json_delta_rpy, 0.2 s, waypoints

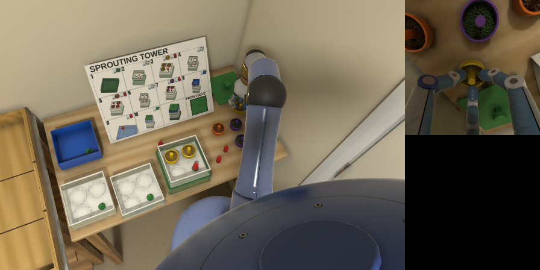R 534 -275 35, 0 0 -100, 87 49 0, 25, tips 0 -21 147, 17 10 147, -17 10 147. Base. Camera -35 242 1047, 42 -27 -86, -41 -91 9

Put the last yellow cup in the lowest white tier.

{"arm": {"position": {"x": 0.0, "y": 0.0, "z": 0.2}, "rotation": {"roll": 0.0, "pitch": 0.5, "yaw": -0.1}, "grip": 0.10, "thumb": {"thumb_x": 0.0, "thumb_y": 5.0, "thumb_z": 0.0}, "index": {"index_x": -4.0, "index_y": -2.0, "index_z": 0.0}, "middle": {"middle_x": 5.0, "middle_y": -3.0, "middle_z": 0.0}}, "base": {"forward": 0.4, "left": -0.4, "turn_left": 0.0}}
